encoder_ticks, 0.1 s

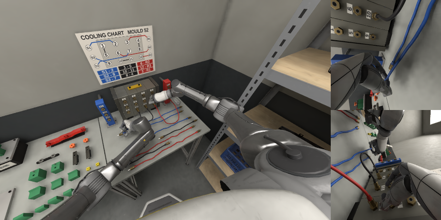R joints 47 39 -42 70 116 -48 -111, 766 -136 124, 56 40 -72, -28 91 30, 12, tips 16 31 122, 18 71 124, 6 46 80, -11 44 71. L joints 31 4 -51 75 -27 -102 44, 613 118 42, -9 66 -75, -99 -16 -2, 0, tips 18 -40 122, 19 -62 124, 7 -48 70, -11 -45 62. Torso joints 873. Base. Camera 133 -27 712, 65 -22 -73, -32 -95 0
2588,2490,1566,2844,3373,1504,789,12,16,31,122,18,71,124,6,46,80,-11,44,71,2400,2094,1473,2904,1742,882,2548,0,18,-40,122,19,-62,124,7,-48,70,-11,-45,62,873,0,0,2048

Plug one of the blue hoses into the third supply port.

2588,2490,1566,2845,3373,1505,789,11,16,31,122,17,70,123,6,47,80,-11,44,71,2385,2124,1482,2950,1744,876,2515,0,18,-44,121,20,-57,122,7,-48,70,-11,-45,62,873,0,0,2048
